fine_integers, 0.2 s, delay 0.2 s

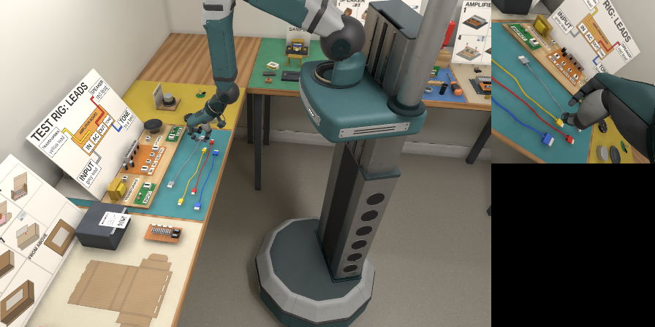R 464 -166 896, -3 -8 -100, 95 -30 0, 9, tips 15 30 124, 16 63 125, 6 43 73. Base. Camera 425 836 1711, -9 -72 -69, -99 14 -2
46397,-16621,89553,24918,18291,-1044,854,1546,2988,12359,1571,6339,12482,642,4344,7339,0,0,0

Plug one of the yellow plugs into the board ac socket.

45285,-21073,87221,25831,17070,-1090,1233,1546,2788,12459,1505,6619,12499,639,4347,7444,1,0,-1
